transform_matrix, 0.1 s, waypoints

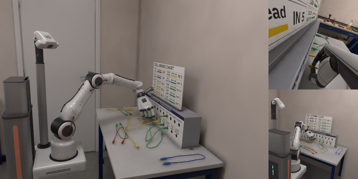R 718 82 49, 32 -8 -94, -19 -98 2, 0, tips 24 52 155, 26 77 157, 9 64 89, -15 61 80, -31 59 73. Base. Camera 37 -1193 573, 37 91 -20, 93 -37 4
matrix: 0.928 -0.195 0.319 0.718 -0.178 -0.981 -0.081 0.082 0.328 0.018 -0.944 0.049; gripper: 0.000; thumb: 0.024 0.052 0.155; index: 0.026 0.077 0.157; middle: 0.009 0.064 0.089; ring: -0.015 0.061 0.080; little: -0.031 0.059 0.073
base: 0.000 0.000 0.000

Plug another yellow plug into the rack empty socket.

matrix: 0.924 -0.194 0.331 0.723 -0.177 -0.981 -0.080 0.082 0.340 0.016 -0.940 0.049; thumb: 0.027 0.073 0.144; index: 0.030 0.058 0.144; middle: 0.009 0.064 0.090; ring: -0.015 0.062 0.079; little: -0.030 0.058 0.073
